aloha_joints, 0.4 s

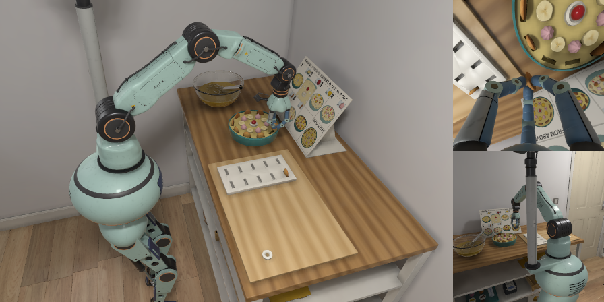R joints -6 45 73 1 59 -22, 609 64 122, -1 2 -100, 89 46 0, 8, tips 0 -12 146, 12 6 147, -9 5 146. Torso joints 320. Base. Camera 104 -980 921, 21 74 -63, 96 -27 0
[-0.096, 0.787, 1.268, 0.017, 1.026, -0.387, 0.05, 0.000, -0.012, 0.146, 0.012, 0.006, 0.147, -0.009, 0.005, 0.146, 0.320, 0.000, 0.000, 0.000]

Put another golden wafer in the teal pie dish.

[-0.157, 0.864, 1.175, 0.026, 1.045, -0.889, 0.00, 0.000, -0.008, 0.144, 0.002, 0.001, 0.143, -0.003, 0.005, 0.143, 0.320, 0.000, 0.000, 0.000]
